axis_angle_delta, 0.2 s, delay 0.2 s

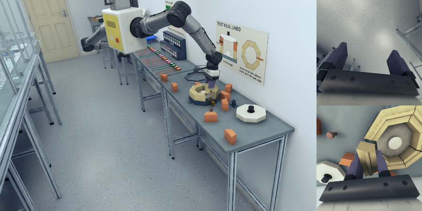R 214 -638 981, -17 4 -98, 24 97 0, 31. L 170 522 882, 0 0 -100, 50 -87 0, 94. Base. Camera -732 -1691 1636, 42 77 -48, 84 -53 -12

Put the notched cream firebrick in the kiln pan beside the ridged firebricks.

right position: 0.2 0.5 -3.8; gripper: 2.2
left position: 0.0 0.0 0.0
base: 0.0 0.0 0.0
